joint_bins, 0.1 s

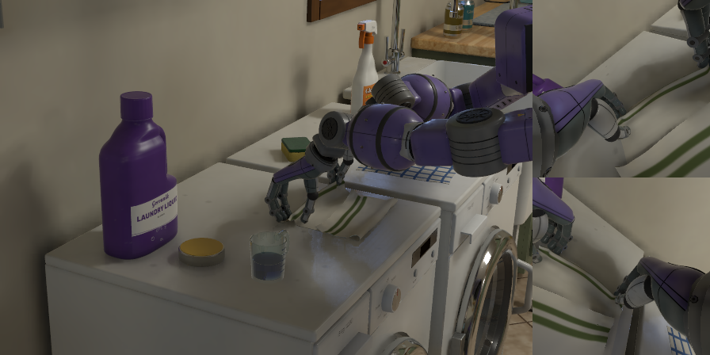R joints 18 57 5 131 24 -95 69, 407 -390 891, 1 -2 -100, 72 -69 2, 0, tips 15 44 124, 22 53 126, 4 51 126, -12 47 122. L joints 101 -21 -93 45 -119 48 -151, 534 -281 865, 0 0 -100, -70 72 0, 24, tips 15 -27 124, 21 -65 125, 4 -67 125, -13 -67 122. Torso joints 422. Camera 1045 1272 1545, -26 -90 -35, -96 27 1

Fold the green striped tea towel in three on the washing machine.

128 128 128 128 128 128 128 0 128 128 128 128 128 128 128 128 128 128 128 128 128 128 128 128 128 128 128 67 128 128 128 128 127 127 128 128 128 128 128 128 128
